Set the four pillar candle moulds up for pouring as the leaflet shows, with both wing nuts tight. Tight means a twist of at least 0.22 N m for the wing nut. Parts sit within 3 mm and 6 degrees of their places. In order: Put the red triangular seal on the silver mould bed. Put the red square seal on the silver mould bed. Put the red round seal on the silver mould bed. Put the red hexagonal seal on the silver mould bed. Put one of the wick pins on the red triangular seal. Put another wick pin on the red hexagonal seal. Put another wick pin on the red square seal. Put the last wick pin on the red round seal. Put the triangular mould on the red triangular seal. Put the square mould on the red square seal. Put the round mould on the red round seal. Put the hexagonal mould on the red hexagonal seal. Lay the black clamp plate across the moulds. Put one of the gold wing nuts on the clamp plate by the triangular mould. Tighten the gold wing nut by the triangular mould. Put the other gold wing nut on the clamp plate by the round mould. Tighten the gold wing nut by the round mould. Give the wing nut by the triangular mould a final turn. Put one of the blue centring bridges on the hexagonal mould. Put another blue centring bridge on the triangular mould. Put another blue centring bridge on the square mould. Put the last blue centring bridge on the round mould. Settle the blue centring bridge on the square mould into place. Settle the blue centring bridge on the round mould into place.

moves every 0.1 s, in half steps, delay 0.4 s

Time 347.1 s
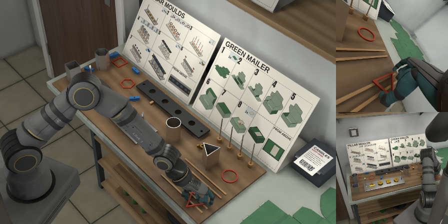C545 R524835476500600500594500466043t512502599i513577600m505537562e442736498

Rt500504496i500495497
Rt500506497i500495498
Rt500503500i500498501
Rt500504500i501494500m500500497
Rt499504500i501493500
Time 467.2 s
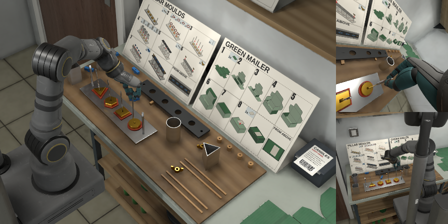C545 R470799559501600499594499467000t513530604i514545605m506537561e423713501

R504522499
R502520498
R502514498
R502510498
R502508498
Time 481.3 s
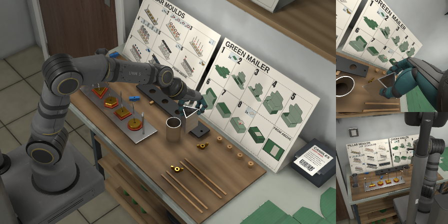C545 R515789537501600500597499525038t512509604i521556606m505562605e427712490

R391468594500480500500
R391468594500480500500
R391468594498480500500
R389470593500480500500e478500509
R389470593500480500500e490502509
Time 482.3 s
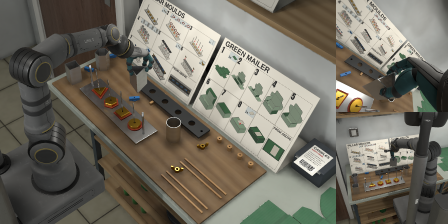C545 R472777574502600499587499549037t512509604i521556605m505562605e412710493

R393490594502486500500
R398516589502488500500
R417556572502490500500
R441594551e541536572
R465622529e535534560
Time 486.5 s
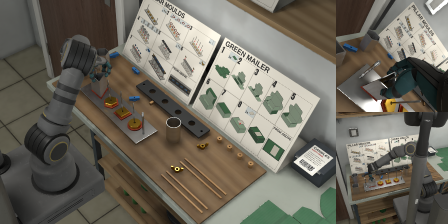C545 R436815604502600499577499564037t511509604i521556605m505562605e437726522

R502502498t502510499i498494499m501496499
Rt501504500i499497500m500498500
Rt500499500i500501500m500501500
hold
Rt500498500i500502500m500502500
Rt500498500i500503500m500503500
Rt500496500i500505500m500506500
Rt501492500i500517499m501512500
Rt501491500i499521499m501513500
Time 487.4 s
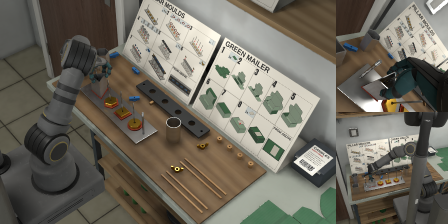C545 R436816604502600500577499564041t511507604i521557606m505563605e437727522

Rt501495500i499515499m501509500
Rt501500500i499506500
Rt501503500
Ri500499500
R500496500
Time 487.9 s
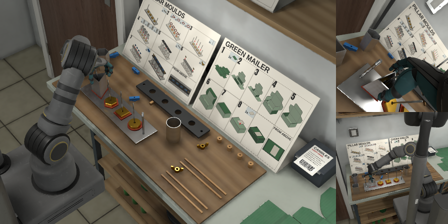C545 R436816604502600499577499564067t512498604i520578605m505577605e437727522

R500490500
R500482500e505498495
R502474498
R502466498
R502458498
R493446503
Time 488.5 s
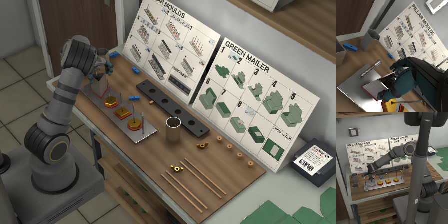C545 R436815604502600499577499564064t513501604i520577605m506578605e437726522

R484436512500502500500
R457436529500506502500
R431444547500508502500
R409478562500510502500
R400516567500512502500
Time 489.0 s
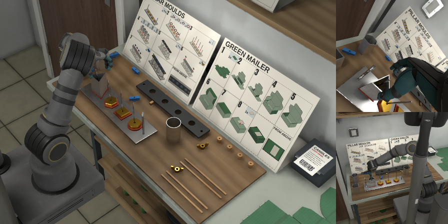C545 R435807605502600500577499564064t513501604i520577605m506578605e436724519

R400546567500514502500
R407560562500512502500e453580590
R421558552502510500500e455574574
R439548541
R461532526502504500500
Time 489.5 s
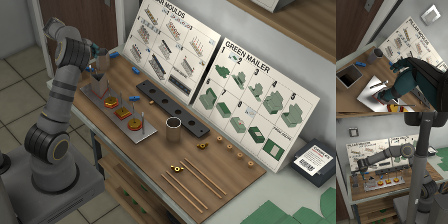C545 R419803616500600499581501558064t513501604i520577605m506578605e430731531

hold
hold
hold
hold
R498506500t500501500i500499500m500499500
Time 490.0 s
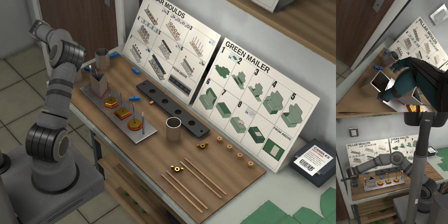C545 R407812624500600499584501554064t513501604i520577605m506578605e423742542

R498514500502498498500
R498524498
R500530498
R502530498
R502526498
R502520498
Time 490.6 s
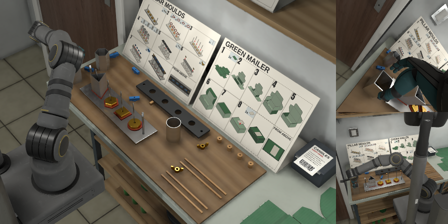C545 R406814624500600500584500555063t513502604i520577605m506577605e422743542

R502514498
R502510498
hold
hold
hold
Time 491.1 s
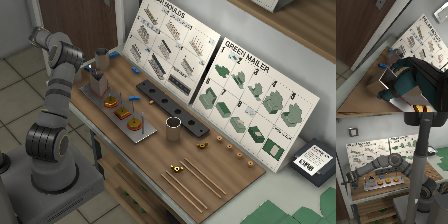C545 R407819624501600500583499555063t513502604i520577605m506577605e422744543

hold
Rt500505500i500494500m500495500
hold
Rt500505500i500494500m500495500
Rt500505500i500494500m500495500
Rt500505500i500494500m500495500
Rt500505500i500495500m500495500
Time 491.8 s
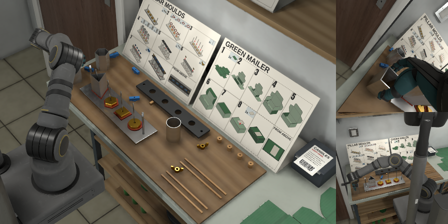C545 R407820624501600500583499555058t513504604i520574605m506575605e422745543

Rt500505500i500495500m500495500
Rt500499500i500501500m500495500
Rt500499500i500501500m500495500
Rt500504500i500498500m500499500
Rt500510499i499495499m500499499
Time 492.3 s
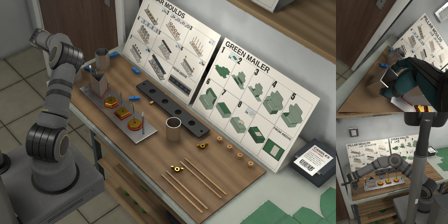C545 R407820624501600500583499555044t513510604i520566605m506568605e422745543

Rt501514499i499494500m500497499
Rt501512499
R502494498t501512499i500494500m500494499
R502490498i500493499
R502482498
R500476498
R500470498
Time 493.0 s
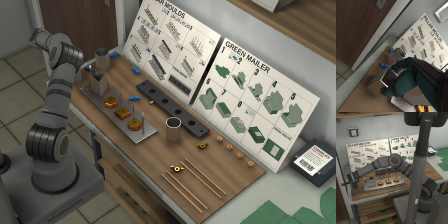C545 R407820624501600500583499555042t513511604i520566606m506566605e422745543

R502466500
R502466500
R502474500
hold
R502490498
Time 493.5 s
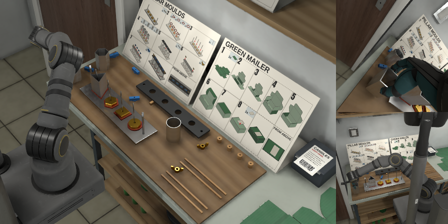C545 R406817624501600500583499555042t513511605i520565605m506565605e422743542

hold
hold
hold
hold
R506478491
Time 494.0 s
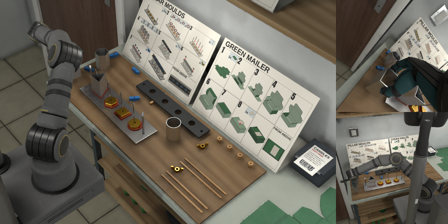C545 R407813624500600500583499555042t513511605i520565605m506565605e422742542

R509454483
R517422470
R523400459e523442449
R533388445500498500500
R542386432
R554394418500496500500
